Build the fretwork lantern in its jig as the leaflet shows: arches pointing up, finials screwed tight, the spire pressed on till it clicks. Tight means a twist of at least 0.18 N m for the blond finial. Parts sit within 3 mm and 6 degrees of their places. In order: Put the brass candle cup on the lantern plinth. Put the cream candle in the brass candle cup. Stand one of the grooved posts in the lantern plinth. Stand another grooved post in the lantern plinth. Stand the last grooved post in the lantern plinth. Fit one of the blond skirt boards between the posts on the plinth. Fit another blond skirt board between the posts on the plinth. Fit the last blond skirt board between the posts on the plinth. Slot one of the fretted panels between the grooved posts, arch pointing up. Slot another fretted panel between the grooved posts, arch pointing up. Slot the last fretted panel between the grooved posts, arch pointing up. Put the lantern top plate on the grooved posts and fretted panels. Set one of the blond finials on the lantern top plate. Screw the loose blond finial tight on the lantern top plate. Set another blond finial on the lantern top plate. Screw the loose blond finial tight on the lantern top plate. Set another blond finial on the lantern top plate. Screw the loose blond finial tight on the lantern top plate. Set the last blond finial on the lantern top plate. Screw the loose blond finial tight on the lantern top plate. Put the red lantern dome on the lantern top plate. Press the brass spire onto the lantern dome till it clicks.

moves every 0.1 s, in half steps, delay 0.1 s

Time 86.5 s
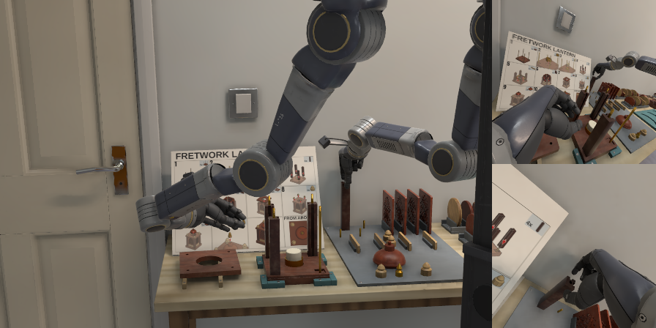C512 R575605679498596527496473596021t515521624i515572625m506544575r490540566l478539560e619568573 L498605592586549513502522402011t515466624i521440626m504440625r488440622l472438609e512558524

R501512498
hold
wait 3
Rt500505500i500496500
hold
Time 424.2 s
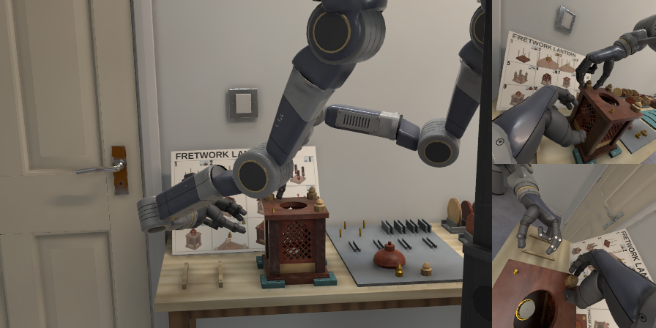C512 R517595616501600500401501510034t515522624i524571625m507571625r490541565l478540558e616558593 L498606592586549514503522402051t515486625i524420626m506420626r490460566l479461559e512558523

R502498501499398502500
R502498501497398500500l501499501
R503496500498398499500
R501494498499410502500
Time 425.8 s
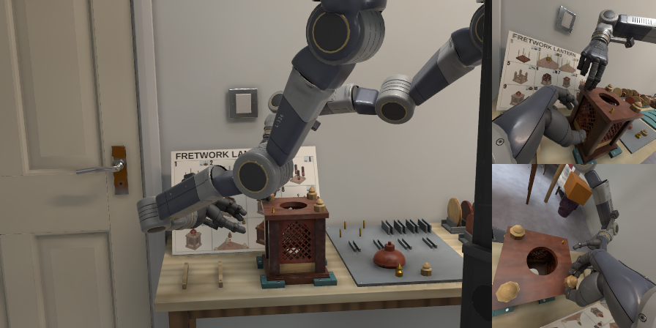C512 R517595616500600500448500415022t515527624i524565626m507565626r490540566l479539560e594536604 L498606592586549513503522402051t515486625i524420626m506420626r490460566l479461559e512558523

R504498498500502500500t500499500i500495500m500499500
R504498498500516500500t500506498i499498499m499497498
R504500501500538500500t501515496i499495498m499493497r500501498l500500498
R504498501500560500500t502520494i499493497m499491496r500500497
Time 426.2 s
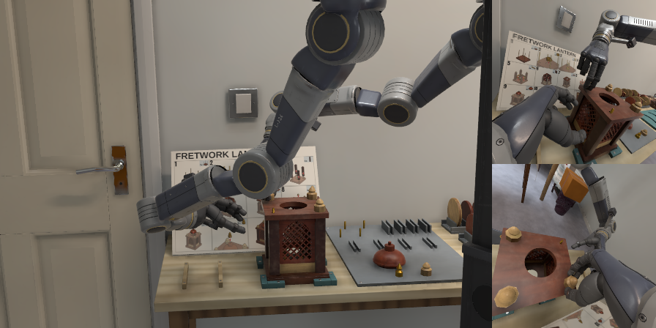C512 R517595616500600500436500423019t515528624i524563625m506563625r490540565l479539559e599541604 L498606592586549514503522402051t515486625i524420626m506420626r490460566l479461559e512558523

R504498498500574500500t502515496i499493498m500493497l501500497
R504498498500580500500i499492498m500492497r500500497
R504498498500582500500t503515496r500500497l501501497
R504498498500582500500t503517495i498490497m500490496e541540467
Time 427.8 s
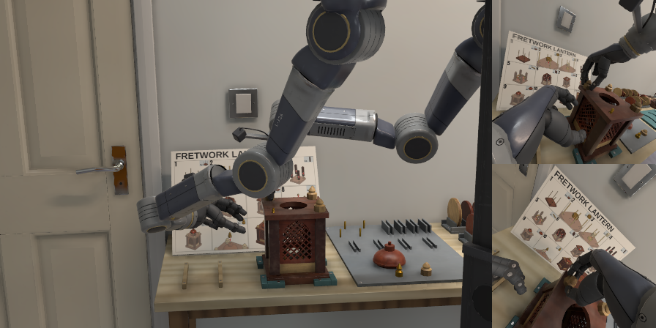C512 R517595616500600500499500600017t515530624i524563625m506562625r490543556l478541551e596554583 L498606592586549513503522402051t515486625i524420626m506420626r490460566l479461559e512558523

R503498500500582500500
R503496500500576500500
R504496501500566500500
R504498501500544500500
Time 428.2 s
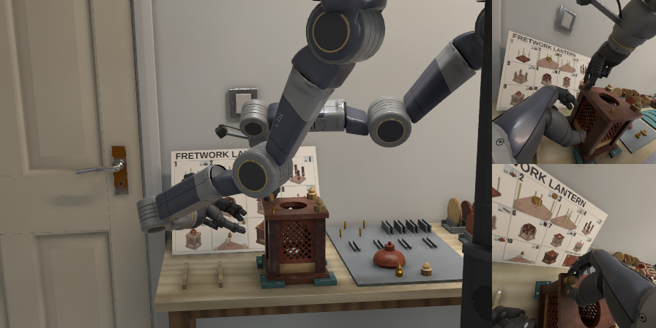C512 R517595616500600500553500585017t515529624i524563625m506561625r490543556l478541551e580543579 L498606592586549514503522402051t515486625i524420626m506420626r490460566l479461559e512558523

R506498500500518500500
R506496500500504500500
hold
Rt502520494m500493498
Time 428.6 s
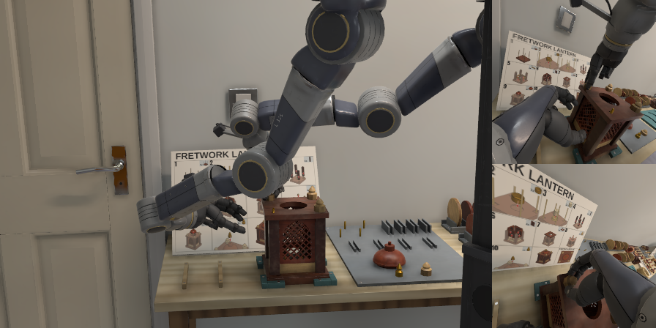C512 R517595616500600500560500580017t515529624i524563625m506561625r490543556l478541551e578540579 L498606592586549513503522402051t515486625i524420626m506420626r490460566l479461559e512558523

R503498500t501510498i499495499m500496499
Rt500499500i500501500m500500499
R503500500500486500500t500499500i500502500m500502500
R503500500500464500500t500498500i500503500m500503500
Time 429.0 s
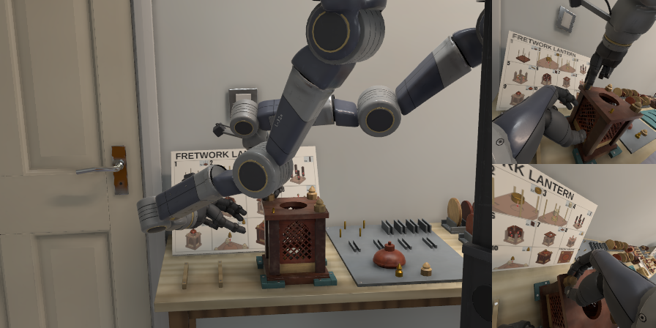C512 R517595616500600500557500582021t515527624i524564625m506563625r490543556l478541551e579541579 L498606592586549513503522402051t515486625i524420626m506420626r490460566l479461559e512558523

R504500501500436500500t500497500i500503500m500504500
R506500500499410502500t500494500i500505500m500508500r500498502l500499501
R505498497499398502500t500495500i500505500m500506500r500499504l500499503e596564526
R504498498500394500500t500498500r500497504l501497504
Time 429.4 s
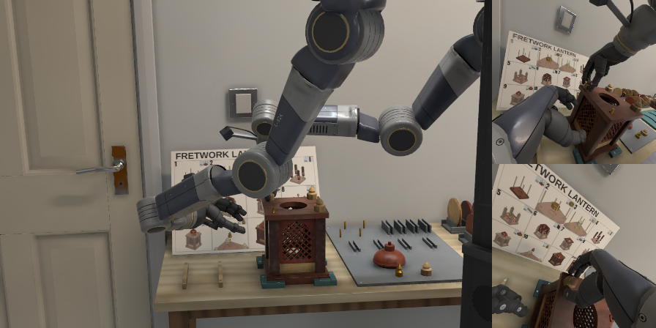C512 R517595616500600499499501600032t515522624i524570625m506570625r490542558l478541552e596554583 L498606592586549514503522402051t515486625i524420626m506420626r490460566l479461559e512558523

R503498497500392500500r500499506l501499505
R501500498499392502500
R503500500500394503500i499500500r500500504l500500502
R502498501500396503500l500500502e548502527
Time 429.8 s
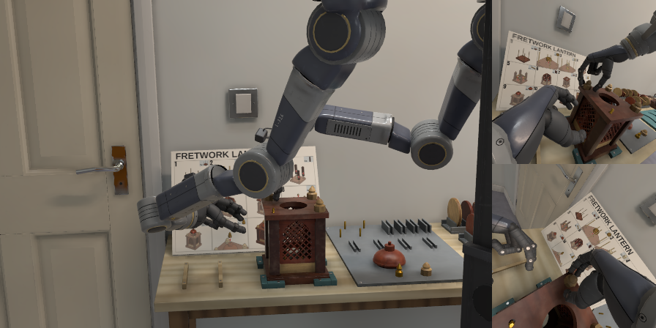C512 R517595616501600500427501568033t515522624i524571625m506571625r490540564l479539557e612561586 L498606592586549514503522402051t515486625i524420626m506420626r490460566l479461559e512558523

R502498501499398502500r500500502
R503498503500398500500l500500502
R503498500499398502500
R503498500499398502500
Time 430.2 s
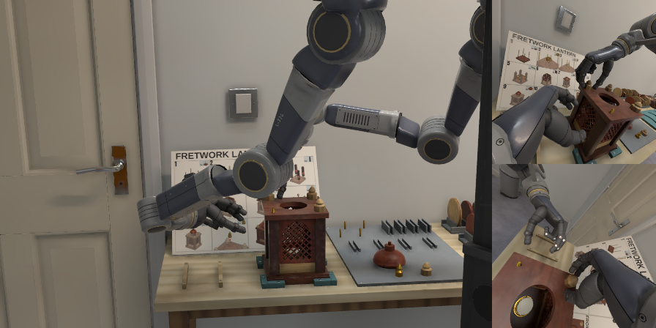C512 R517595616501600501400501498033t515522624i523571625m506571625r490540566l478539559e615557595 L498606593586549514503522402051t515486625i524420626m506420626r490460566l479461559e512558523

R502498501497398500500
R500498500497398500500
R500496500497404500500
R500494497497422500500
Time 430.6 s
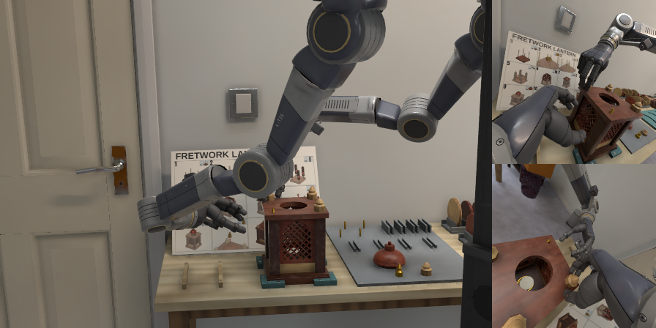C512 R517596616501600500428501431033t515522624i523571625m506571625r490540566l478539560e602543604 L498606593586549513503522402051t515486625i524420626m506420626r490460566l479461559e512558523

R501494496499446502500
R503496497499472502500
hold
R506496500
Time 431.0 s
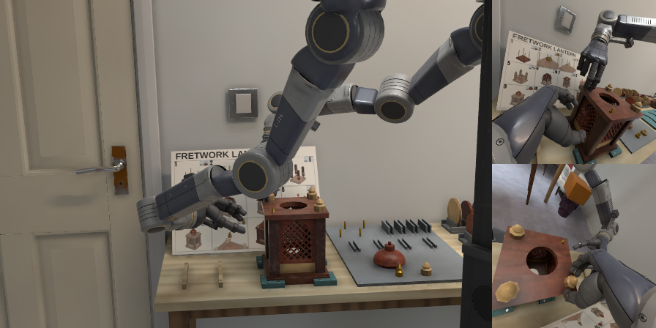C512 R517595616500600499448499415033t515522624i523571625m506571625r490540566l478539560e594535605 L498606592586549513503522402051t515486625i524420626m506420626r490460566l479461559e512558523

R506498500
Rt500505500i500495500m500495500
hold
Rt500505500i500495500m500495500
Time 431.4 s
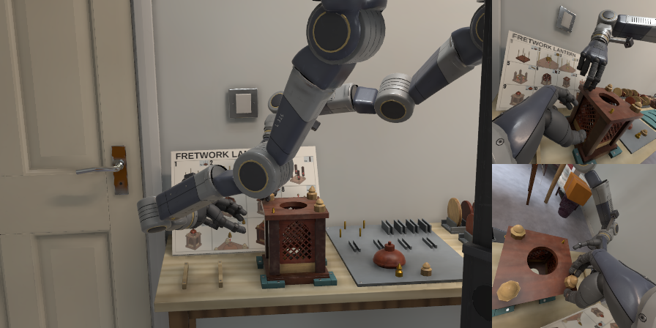C512 R517595616500600499448499415026t515526624i523567625m506567625r490540566l478539560e594535605 L498606592586549513503522402051t515486625i524420626m506420626r490460566l479461559e512558523

Rt500504500i500495500m500495500
R505498497t500504500i500495500m501495500
Rt500499500i500499500m501495500
R506498500500508500500t500506498i500498499m500498499
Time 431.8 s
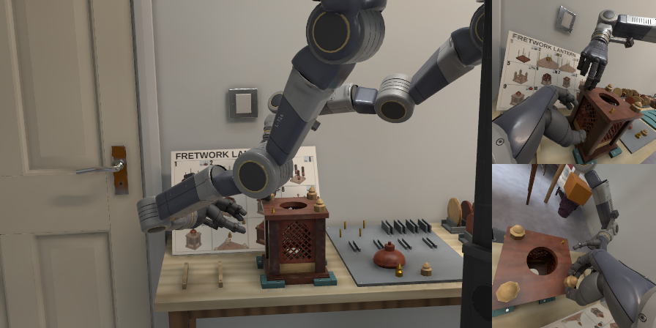C512 R517595616500600499448499415021t515527625i524564626m507563626r490540566l478539560e594536605 L498606592586549514503522402051t515486625i524420626m506420626r490460566l479461559e512558523

R506500500500530500500t501515496i499494498m499495497r500500498l501500498
R506500500500552500500t502522493i499490497m499491495r500500497
R506498500502568501500t503518494i499491497m500492496l501500497
R504498498502578501500t504519494i498490497m500491496r500500497
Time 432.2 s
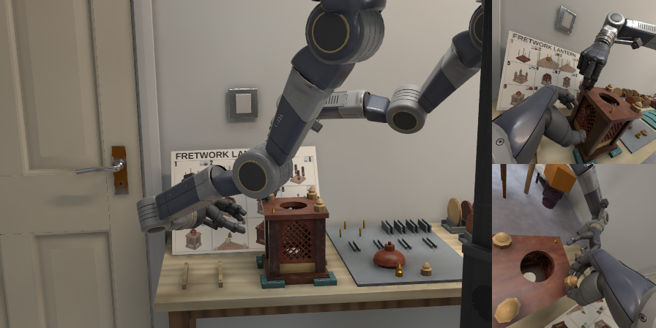C512 R517595616500600500422500438018t514531624i524564625m506564625r490540563l479539557e605546603 L498606592586549513503522402051t515486625i524420626m506420626r490460566l479461559e512558523

R504498498500582500500m500490496r500500497l501500497e558548475
R504498498500582500500r500500497
R503498500500582500500r500500497l500500498
R503498500500582500500t504518494r500500497l500500498
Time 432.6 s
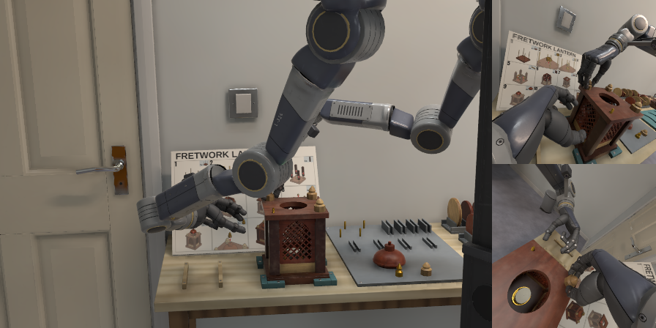C512 R517595616500600500400500495018t514531624i523564625m506564625r491540560l479539554e616556596 L498606592586549514503522402051t515486625i524420626m506420626r490460566l479461559e512558523

R503498500501582498500
R503498500501584498500
R503500500500584500500i499489496r499501499l500501499
R503500500500582500500
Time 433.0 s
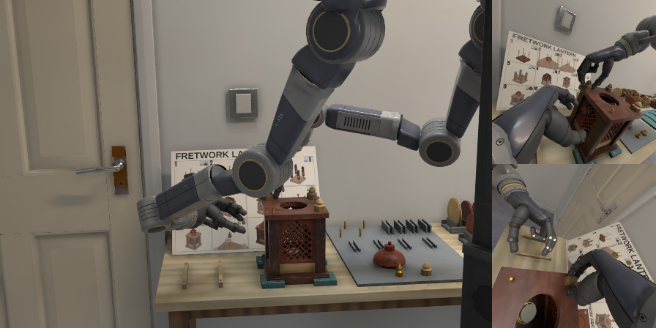C512 R517595616500600499416500554018t515530624i524564625m506563625r490540558l479539553e615560588 L498606592586549513503522402051t515486625i524420626m506420626r490460566l479461559e512558523

R503498500501582498500
R503498500501582498500t503519494i498489497r500501499l500501499
R503498500501584498500
R503498500500584500500
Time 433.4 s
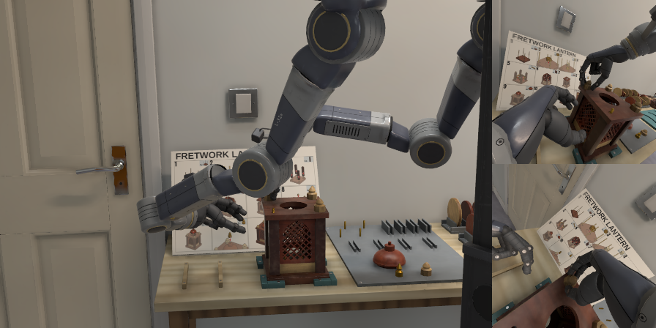C512 R517595616500600499463501593018t516530624i524564625m506562625r490541557l478541551e605558585 L498606592586549513503522402051t515486625i524420626m506420626r490460566l479461559e512558523

R503498500502582501500r500502499l500501499
R503498500500582500500e424456494
R503498500500582500500
R503498500500580500500
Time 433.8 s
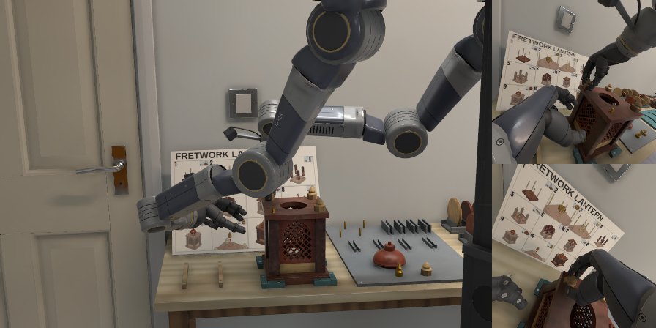C512 R517595616500600500524500597018t516530624i524563625m506562625r490543556l478542551e590550582 L498606592586549513503522402051t515486625i524420626m506420626r490460566l479461559e512558523

R503498500500570500500
R504498501500554500500
R504498501500528500500
hold
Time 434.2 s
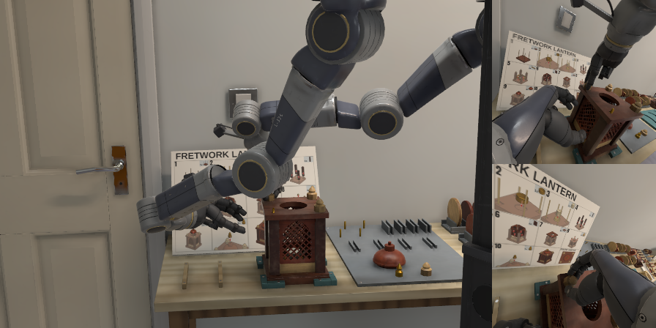C512 R517595616500600500559500580018t515530624i524563625m506562625r490543556l478542551e578540579 L498606592586549513503522402051t515486625i524420626m506420626r490460566l479461559e512558523

hold
R506498500500500500500t503518494i498491497m499493497
R506500500500496500500t501508498i499496499m500497499
R504500501500478500500t500499500i500501500m500501500
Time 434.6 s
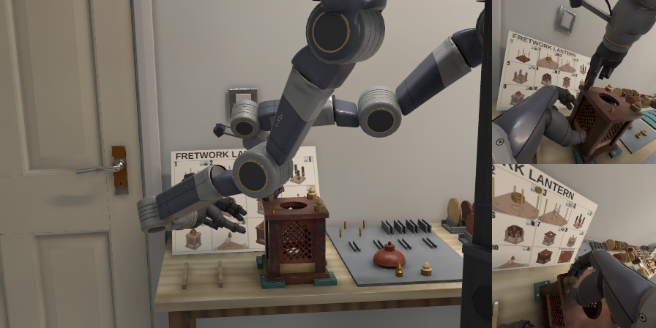C512 R517595616500600500559500581018t516529624i524564625m506562625r490543556l478542551e578540579 L498606592586549513503522402051t515486625i524420626m506420626r490460566l479461559e512558523

R504498501500454500500t500498500i500502500m501502500
R504498501500426500500t500498500i500503500m500503500
R503500500500404500500t499497500i500504500m500504500
R504500498499394502500t499495500i500505500m500507500r500499502l500499501e597558524
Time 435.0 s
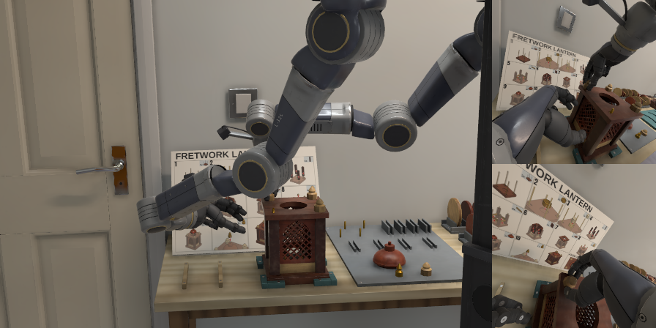C512 R517595616501600500511500599025t516526624i524567625m506565625r490543556l478542551e593552582 L498606592586549513503522402051t515486625i524420626m506420626r490460566l479461559e512558523

R504500498499392502500t499495500i500504500r500498506l501498505
R503500497500392500500t500497500r500499504l500498504
R501498498502392501500r500497504l500500504
R501498498500394503500t500501500r500498504l500499504
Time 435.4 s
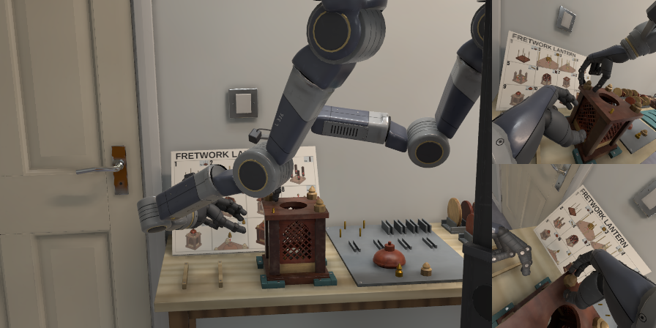C512 R517595616501600500436501577034t515522624i524571625m507571625r490541561l478540555e611560586 L498606592586549514503522402051t515486625i524420626m506420626r490460566l479461559e512558523

R503498500499398502500l501499504e540496534
R502498501499400502500
R500498503499402502500r500500502
R502498501499402502500l500500501
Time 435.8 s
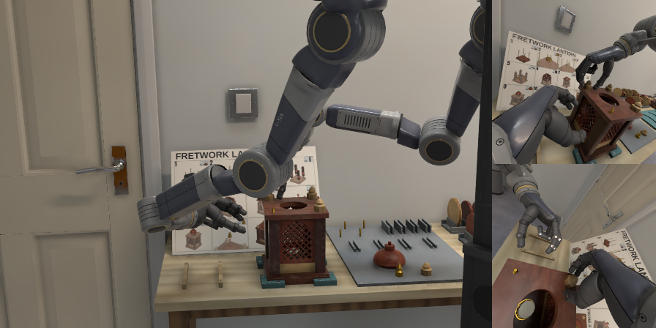C512 R517595616501600501401501511033t515523624i524571625m507571625r490539565l479539559e616558594 L498606592586549514503522402051t515486625i524420626m506420626r490460566l479461559e512558523

R502498501497400500500r500501501
R502498501497398500500
R500498500497396500500
R501496498497408500500
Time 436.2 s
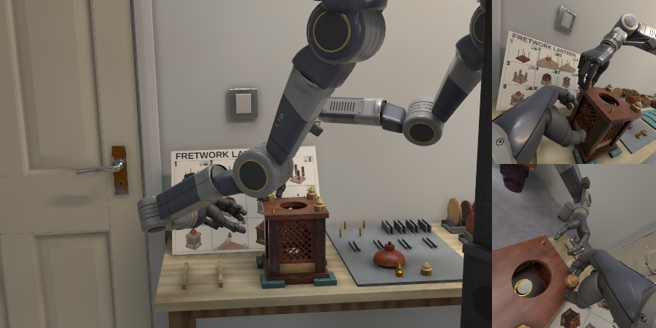C512 R517596617501600501420501440033t515523624i524571625m507571625r490540566l478539560e606545604 L498606593586549513503522402051t515486625i524420626m506420626r490460566l479461559e512558523

R501494496499428502500
R503494497499454502500
R504496498499480502500
hold
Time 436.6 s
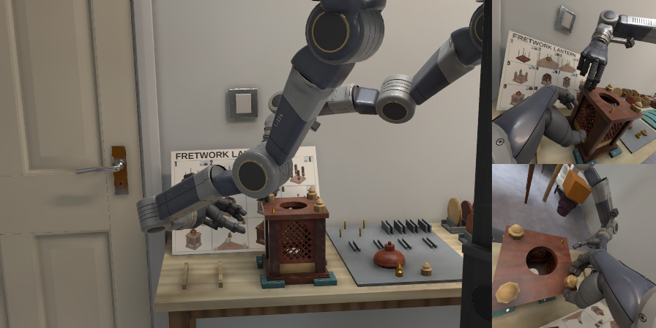C512 R517595616500600500448500415033t515523624i524571625m507571625r490540566l479539560e594535605 L498606592586549513503522402051t515486625i524420626m506420626r490460566l479461559e512558523

hold
hold
R503498497t500505500i500495500m500496501
hold
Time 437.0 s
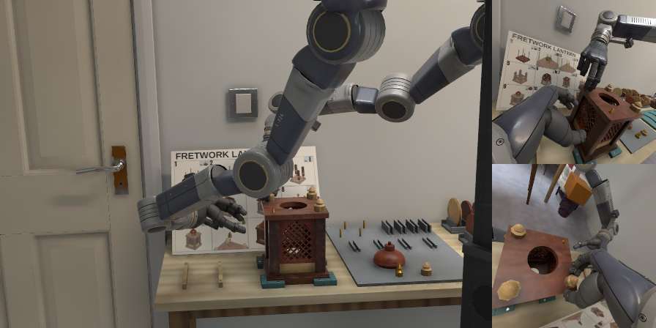C512 R517595616500600500448500415031t515524624i524570625m507570625r490540566l479539560e594535605 L498606592586549513503522402051t515486625i524420626m506420626r490460566l479461559e512558523

Rt500505500i500495500m500495500
Rt500504500i500495500m500494500
Rt500504500i500495500m500494500
R504500498500506500500t500499500i500499500m500497500
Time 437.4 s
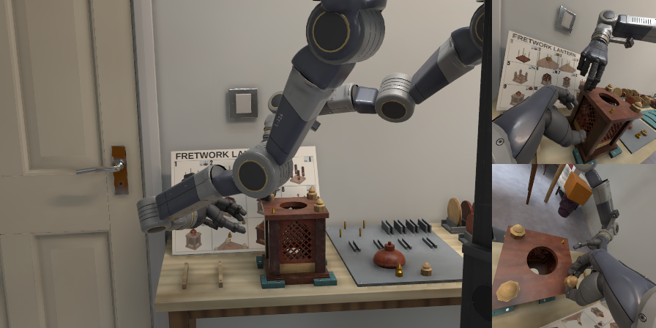C512 R517595616500600500448500415021t515528625i524564626m507564626r490540566l479539560e594535605 L498606592586549514503522402051t515486625i524420626m506420626r490460566l479461559e512558523

R504500498500526500500t500508498i499497499m500497498l500500499
R506498500500546500500t501516495i498493498m499494497r500500497l501500497
R506498500500564500500t503523493i498490497m499491496
R504498498500576500500t504521493r500500497l501501497
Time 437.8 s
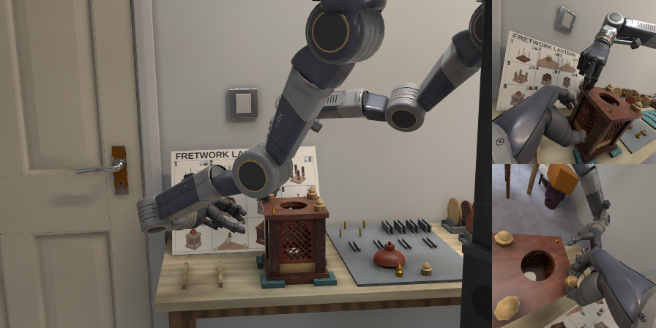C512 R517595616500600500424500435018t514530624i523564625m506564625r490540563l479539557e604544604 L498606593586549513503522402051t515486625i524420626m506420626r490460566l479461559e512558523

R504498498500582500500t504521493i499489496m500489495r500500497l501501497
R503498497500584500500i499488496e550544472
R503498497500582500500r500500497l500500498
R503498497500582500500m499490496r500500497l500500498
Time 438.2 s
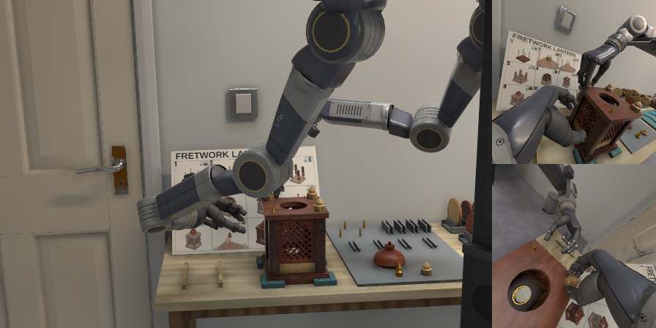C512 R517595616500600499400500491018t514530624i524563625m507563625r491540560l479540554e616555597 L498606592586549513503522402051t515486625i524420626m506420626r490460566l479461559e512558523

R503498497500582500500
R503496497501582498500r499501498l500501498
R503498497501582498500
R501498498501584498500
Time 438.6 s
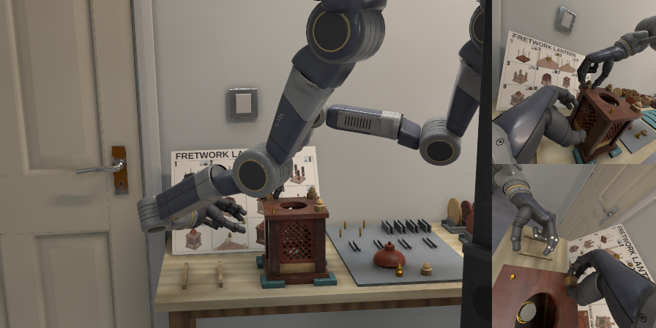C512 R517595616500600499414500551017t514531624i525563625m506563625r490541557l479541552e616560589 L498606593586549513503522402051t515486625i524420626m506420626r490460566l479461559e512558523

R501498498501584498500t505520493r500501499l500501499
R503498500501582498500
R503496500501582498500
R501496498501584498500i497488496r500501499
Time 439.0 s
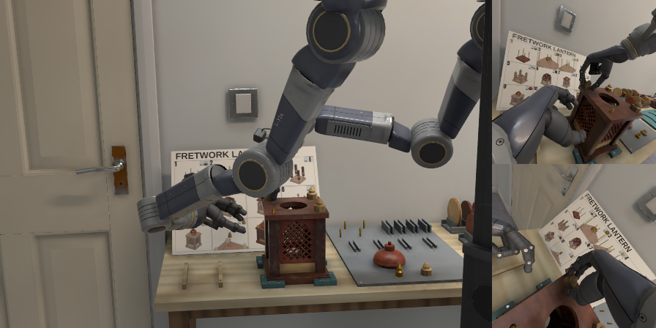C512 R517595616500600499459500591017t515530624i525564625m506562625r490542557l478542551e606559585 L498606592586549513503522402051t515486625i524420626m506420626r490460566l479461559e512558523

R501496498501584498500e426464495
R503496500501582498500
R503496500500582500500
R503496500500580500500
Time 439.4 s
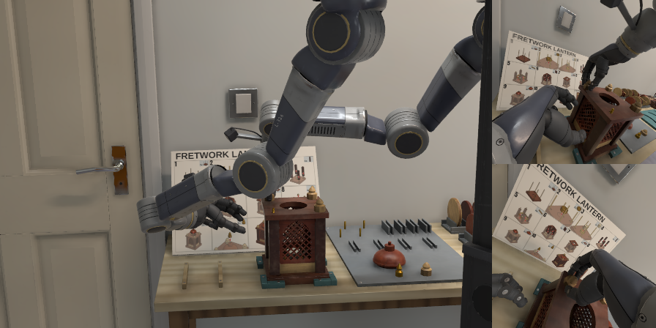C512 R517595616500600500520500598017t516530624i524564625m505562625r490542556l478542551e590550583 L498606592586549513503522402051t515486625i524420626m506420626r490460566l479461559e512558523

R504496501500572500500
R506496500500560500500
R504496498500534500500
R506496500500512500500
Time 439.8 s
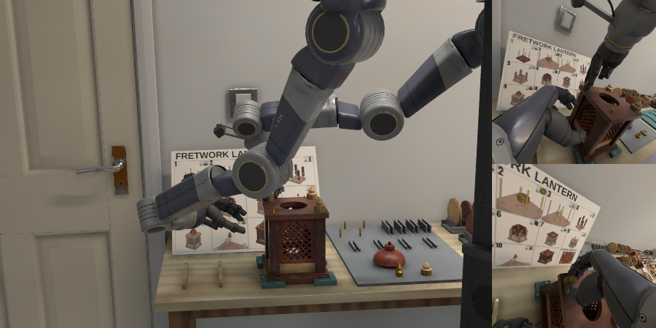C512 R517595616500600500559500581017t516530624i524564625m505562625r490542556l478542551e578540579 L498606592586549513503522402051t515486625i524420626m506420626r490460566l479461559e512558523

hold
hold
Rt501516495i499491497m500495498r500501500
R504496501500494500500t500505498i499497499m500498499r500501500
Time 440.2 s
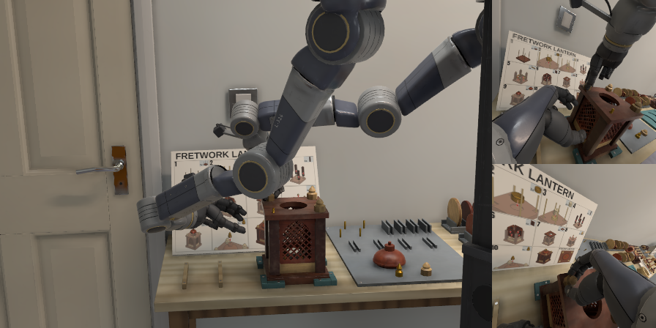C512 R517595616500600500560500580017t516530624i524564625m505561625r490542556l478542551e578540579 L498606592586549513503522402051t515486625i524420626m506420626r490460566l479461559e512558523

R504496501500476500500t500499500i500501500m500501500r500499500
R504498501500454500500t500498500i500502500m500502500r500499500
R503498500500426500500t500498500i500503500m500504500
R504500498500404500500t500497500i500504500m500504500e589562528
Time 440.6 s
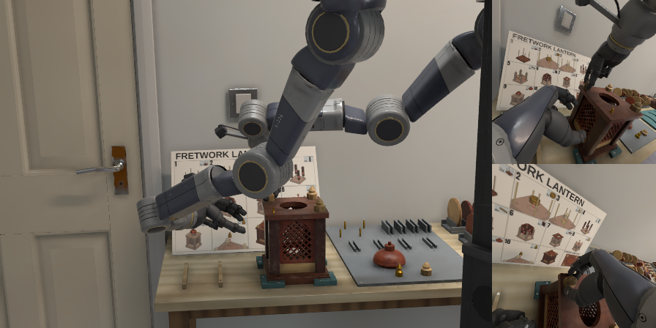C512 R517595616500600500530500595023t516527624i524566625m505564625r490542556l478542551e588548582 L498606592586549513503522402051t515486625i524420626m506420626r490460566l479461559e512558523

R504500498499396502500t499494500i500505500m500508500r500500503l500499504
R503500497499394502500t499496500m501506500r500499504l500499503
R503500497500392500500r500499507l501498506
R503500497500392500500i500501500r500499505l500499503
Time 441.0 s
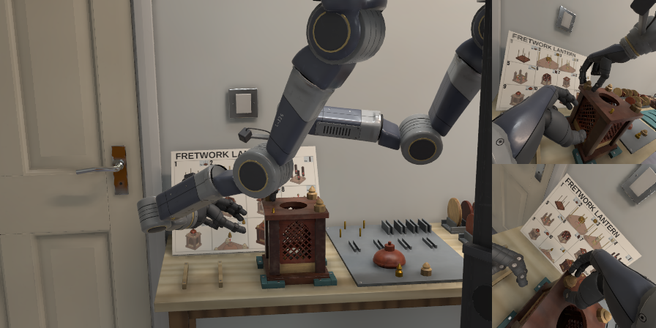C512 R517595616501600500453501588034t515522624i524571625m506571625r490541561l478540555e607559586 L498606593586549514503522402051t515486625i524420626m506420626r490460566l479461559e512558523

R501498498499394502500r500499504l500500503e557510522
R502498501500398503500r500500502l500500502
R503498503500400503500r500500502
R503500500499402502500
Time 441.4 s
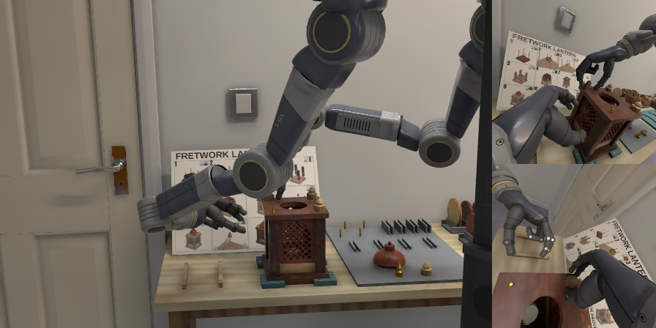C512 R517595616501600501404500529034t515522624i524571625m506571625r490540565l478540558e617559592 L498606592586549514503522402051t515486625i524420626m506420626r490460566l479461559e512558523

R502500501497402500500l500500501
R502500501498398499500
R503498503498398499500
R502496501497398500500
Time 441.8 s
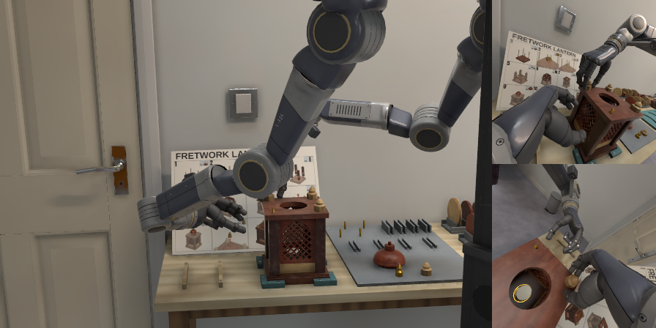C512 R517596616501600501410502456034t515522624i524571625m506571625r490540566l478539559e610549602 L498606593586549513503522402051t515486625i524420626m506420626r490460566l479461559e512558523

R500496500496408502500
R500494497499428502500
R501494496499454502500
R503496497499480502500
